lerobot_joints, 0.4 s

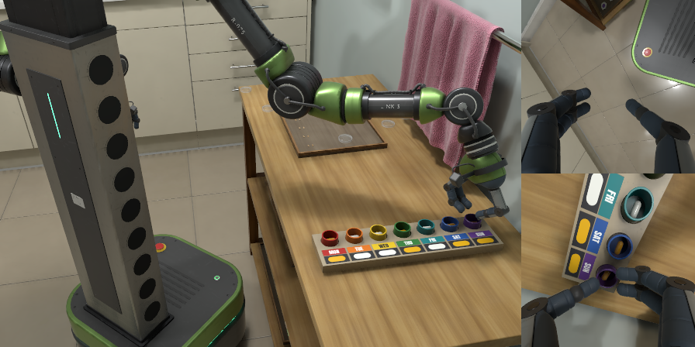R joints 76 31 67 -23 -66 -143, 195 -844 810, 0 0 -100, 34 94 0, 20, tips 0 -19 130, 12 18 131, -12 18 131. L joints 8 -43 123 0 -99 0, 189 236 687, 34 5 -94, -93 -14 -34, 49, tips 0 34 146, 12 -33 147, -12 -33 147. Torso joints 577. Base. Camera -733 -982 1482, 67 49 -55, 58 -81 -3
{"right_j1.pos": 76.0, "right_j2.pos": 31.4, "right_j3.pos": 67.4, "right_j4.pos": -23.3, "right_j5.pos": -65.8, "right_j6.pos": -142.6, "right_grip.pos": 16, "right_thumb_x.pos": 0.0, "right_thumb_y.pos": -19.2, "right_thumb_z.pos": 129.6, "right_index_x.pos": 11.5, "right_index_y.pos": 18.1, "right_index_z.pos": 130.7, "right_middle_x.pos": -11.5, "right_middle_y.pos": 17.9, "right_middle_z.pos": 130.9, "left_j1.pos": 8.4, "left_j2.pos": -43.4, "left_j3.pos": 122.9, "left_j4.pos": 0.0, "left_j5.pos": -99.5, "left_j6.pos": 0.0, "left_grip.pos": 39, "left_thumb_x.pos": 0.0, "left_thumb_y.pos": 33.8, "left_thumb_z.pos": 145.7, "left_index_x.pos": 11.5, "left_index_y.pos": -32.5, "left_index_z.pos": 146.8, "left_middle_x.pos": -11.5, "left_middle_y.pos": -32.5, "left_middle_z.pos": 146.8, "t1.pos": 577.1, "forward.pos": 0.0, "left.pos": 0.0, "turn_left.pos": 0.0}

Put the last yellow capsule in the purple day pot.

{"right_j1.pos": 74.5, "right_j2.pos": 29.4, "right_j3.pos": 72.2, "right_j4.pos": -22.3, "right_j5.pos": -70.2, "right_j6.pos": -143.2, "right_grip.pos": 29, "right_thumb_x.pos": 0.0, "right_thumb_y.pos": -29.1, "right_thumb_z.pos": 129.7, "right_index_x.pos": 11.5, "right_index_y.pos": 27.7, "right_index_z.pos": 130.8, "right_middle_x.pos": -11.5, "right_middle_y.pos": 27.4, "right_middle_z.pos": 130.9, "left_j1.pos": 8.5, "left_j2.pos": -43.4, "left_j3.pos": 122.9, "left_j4.pos": 0.0, "left_j5.pos": -99.5, "left_j6.pos": -0.1, "left_grip.pos": 39, "left_thumb_x.pos": 0.0, "left_thumb_y.pos": 34.0, "left_thumb_z.pos": 145.7, "left_index_x.pos": 11.5, "left_index_y.pos": -32.5, "left_index_z.pos": 147.0, "left_middle_x.pos": -11.5, "left_middle_y.pos": -32.5, "left_middle_z.pos": 147.0, "t1.pos": 577.1, "forward.pos": 0.0, "left.pos": 0.0, "turn_left.pos": 0.0}
